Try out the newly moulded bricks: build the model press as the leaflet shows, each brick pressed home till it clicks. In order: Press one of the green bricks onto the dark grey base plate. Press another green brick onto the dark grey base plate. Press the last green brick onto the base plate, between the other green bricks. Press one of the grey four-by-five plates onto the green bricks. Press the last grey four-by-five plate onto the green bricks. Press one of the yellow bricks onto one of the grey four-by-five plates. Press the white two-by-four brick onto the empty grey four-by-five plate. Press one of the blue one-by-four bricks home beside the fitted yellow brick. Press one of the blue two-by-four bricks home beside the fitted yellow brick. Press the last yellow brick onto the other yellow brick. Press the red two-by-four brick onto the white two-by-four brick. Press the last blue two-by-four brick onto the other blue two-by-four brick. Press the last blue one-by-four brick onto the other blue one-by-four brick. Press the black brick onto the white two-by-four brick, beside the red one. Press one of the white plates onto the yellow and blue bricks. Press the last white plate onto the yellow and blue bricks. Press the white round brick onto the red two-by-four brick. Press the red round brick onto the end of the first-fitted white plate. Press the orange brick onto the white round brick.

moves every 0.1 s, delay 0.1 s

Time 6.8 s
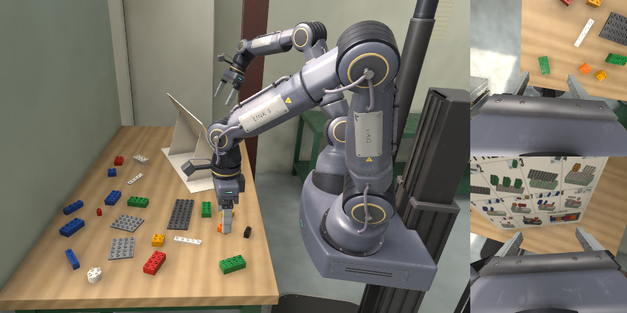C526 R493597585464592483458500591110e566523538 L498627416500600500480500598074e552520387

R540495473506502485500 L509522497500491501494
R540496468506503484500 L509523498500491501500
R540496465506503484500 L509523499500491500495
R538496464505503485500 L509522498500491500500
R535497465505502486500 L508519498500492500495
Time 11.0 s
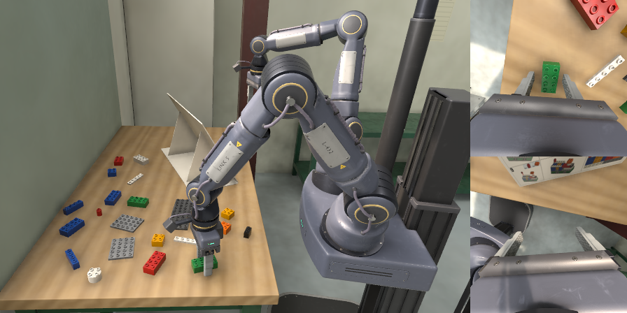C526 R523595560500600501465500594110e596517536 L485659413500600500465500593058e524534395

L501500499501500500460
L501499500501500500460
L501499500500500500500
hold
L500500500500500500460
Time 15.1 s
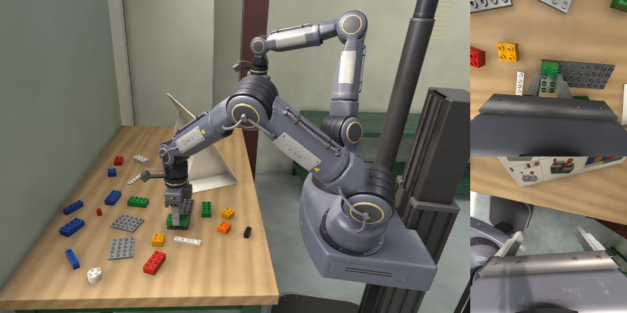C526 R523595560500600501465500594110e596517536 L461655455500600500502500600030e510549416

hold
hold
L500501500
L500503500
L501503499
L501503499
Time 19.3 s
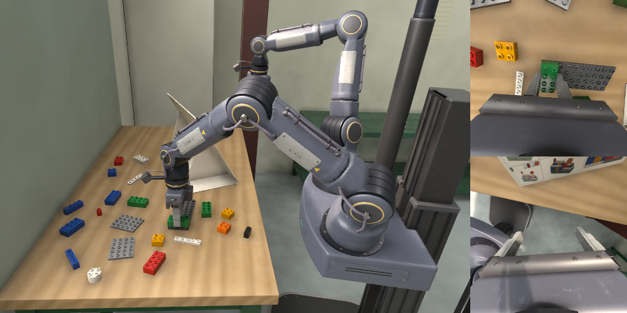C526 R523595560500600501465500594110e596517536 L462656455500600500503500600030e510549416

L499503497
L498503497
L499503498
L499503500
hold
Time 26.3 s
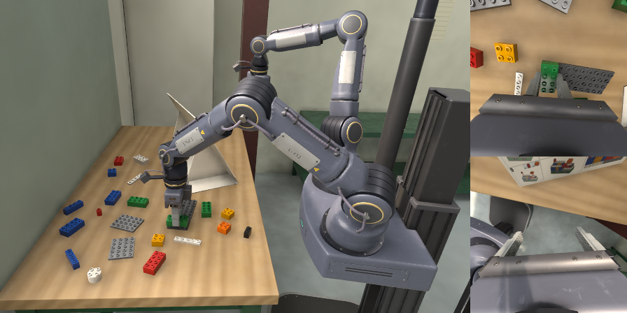C526 R523595560500600501465500594110e596517536 L461656455500600500501500600030e510550417

L504503500500504500500
L503503499
L503503498500499500500
L504503497500496500500
L504503496
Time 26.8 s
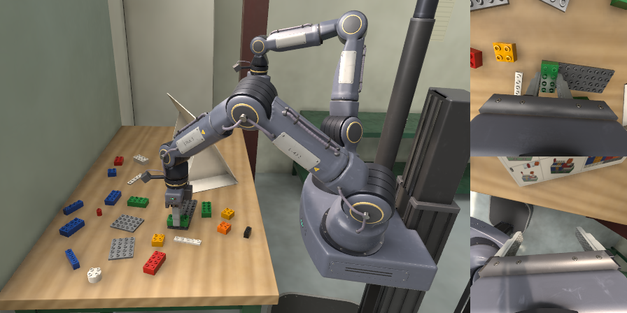C526 R523595560500600501465500594110e596517536 L461656456500600500501500600030e510549417

L503503496500501500500
L502503497500503500500
L501503497500503500500
L500503496500500500500
L499503496500497500500
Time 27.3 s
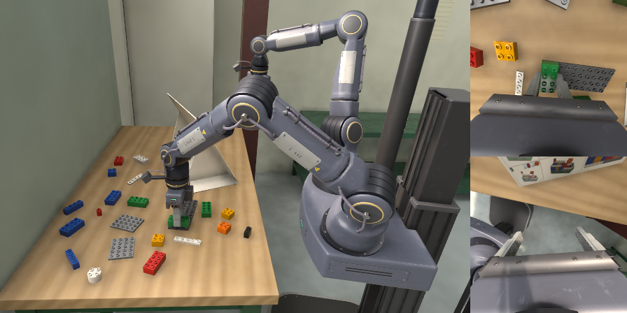C526 R524595560500600501465500594110e596517536 L462656455500600500504500600030e510549417

L498503497
L498503498500500500500
L499503499500503500500
L500503499500503500500
L500503500500501500500
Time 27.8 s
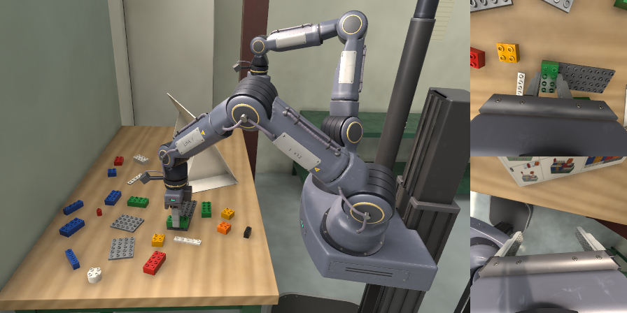C526 R523595560500600501465500594110e596517536 L461656454500600500503500600030e510549416

L500502501500498500500
L501503502501496500500
L502503501501498500500
L502502501500502500500
L503502501500504500500
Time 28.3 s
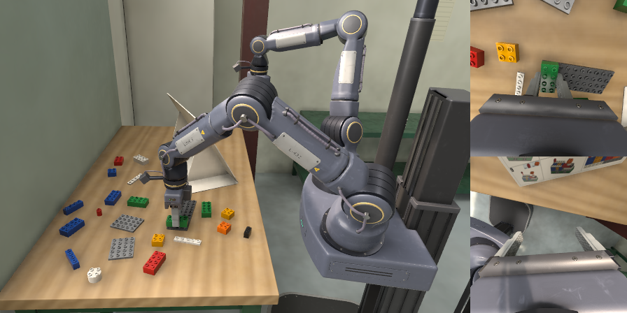C526 R523595560500600501465500594110e596517536 L461656455500600500501500600030e510549417

hold
L503503500500499500500
L502503499500496500500
L503503499
L502503499500501500500
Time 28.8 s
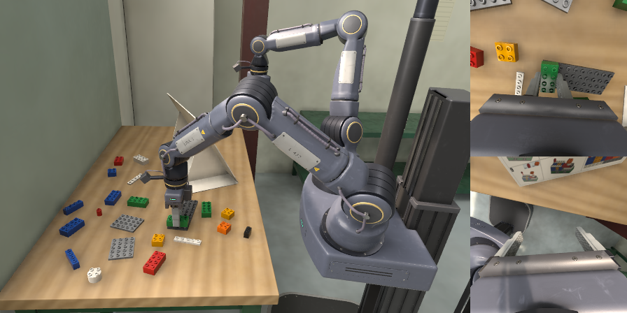C526 R523595560500600501465500594110e596517536 L461656455500600500501500600030e510549417

L502503499500503500500
L502503499500503500500
L502503498500500500500
L502503498500497500500
L502502497
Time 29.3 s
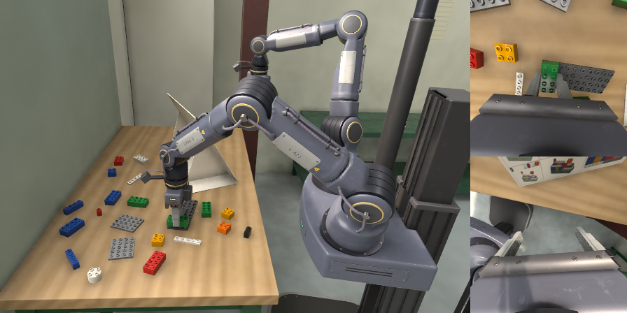C526 R523595560500600501465500594110e596517536 L461656455500600500503500600030e510549417

L501503498500500500500
L501503498500502500500
L500503498500503500500
L499503498500501500500
L499503499500497500500
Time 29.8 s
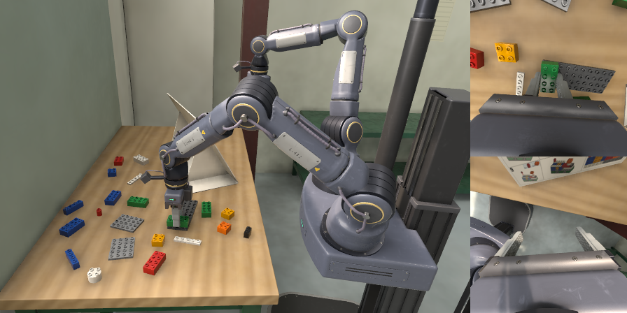C526 R524595560500600501465500594110e596517536 L461656455500600500504500600030e510549417

L500503499500496500500
L501502500500499500500
L501503500500503500500
L501503500500504500500
L502502500500501500500
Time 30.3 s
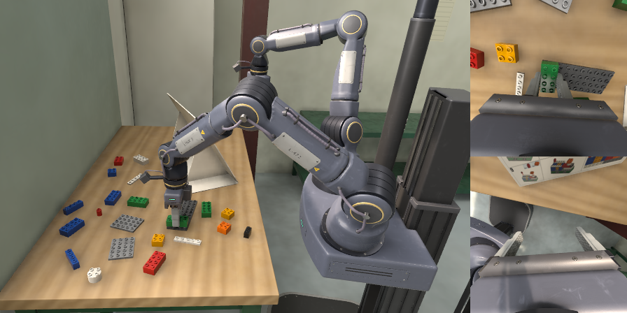C526 R523595560500600501465500594110e596517536 L461656455500600500504500600030e510549417

L503503500501498500500
L503503500501496500500
L504503499500498500500
L504502500500502500500
L504503499500504500500
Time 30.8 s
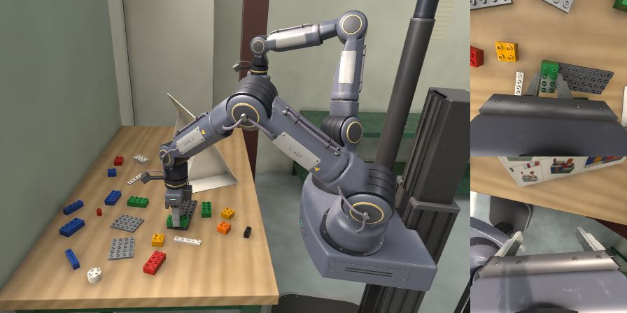C526 R523595560500600501465500594110e596517536 L461656455500600500502500600030e510549417

L502503498
L501503497500498499500
L501503496500496500500
L500503495
L499503496500501499500
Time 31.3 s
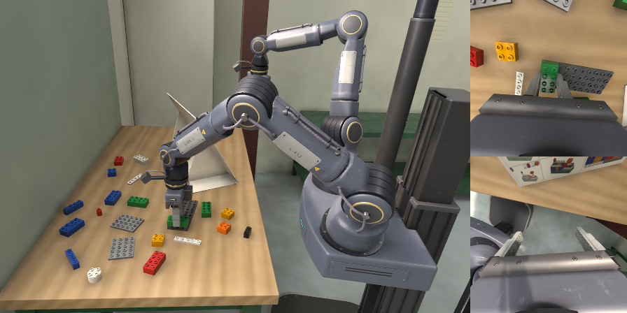C526 R523595560500600501465500594110e596517536 L461656455500600500501500600030e510549417

L499503498500503500500
L500503500500503500500
L500503500500500500500
L500503501500497500500
L501503502
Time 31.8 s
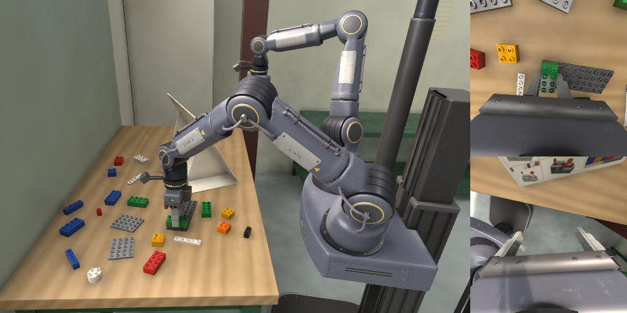C526 R523595560500600501465500594110e596517536 L461656454500600500503500600030e510549417

L501503503
L502502502500502500500
L503502502500503500500
hold
L503502500500501500500
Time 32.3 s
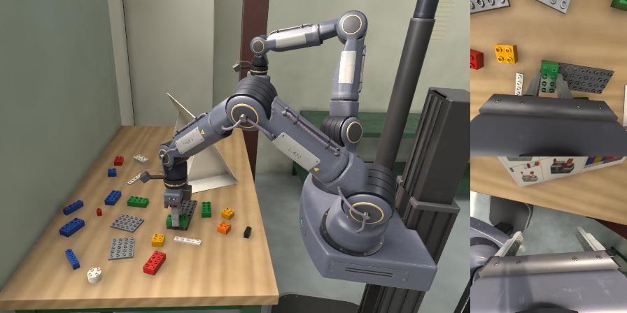C526 R523595560500600501465500594110e596517536 L461656456500600500504500600030e510549417

L502502500
hold
L501499499
L501498500500499500500
L501497500500498500500
L502498499500500500500
L502499498501503500500
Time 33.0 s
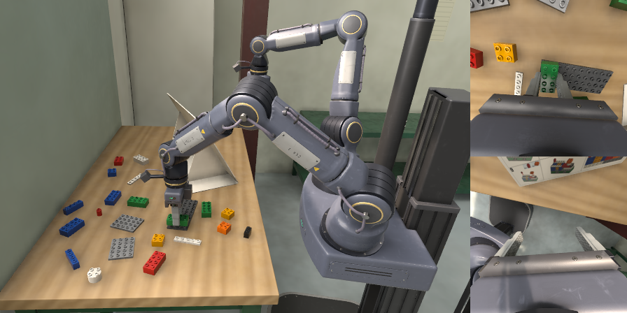C526 R523595560500600501465500594110e596517536 L461656456500600500503500600030e510549417

L502500498501504500500
L502500498500504499500
hold
L501499499500501500500
hold
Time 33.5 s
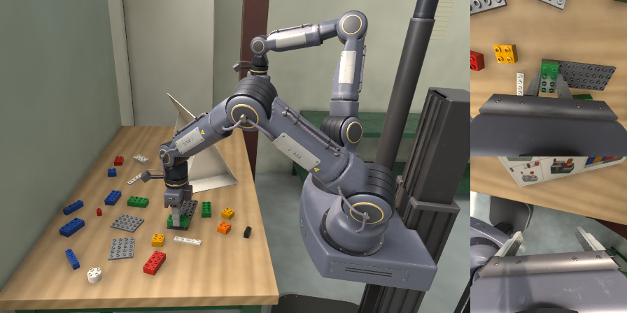C526 R523595560500600501465500594110e596517536 L461656455501600500508500600030e510549416

hold
L501500499500502500500
L501500498500503500500
hold
hold
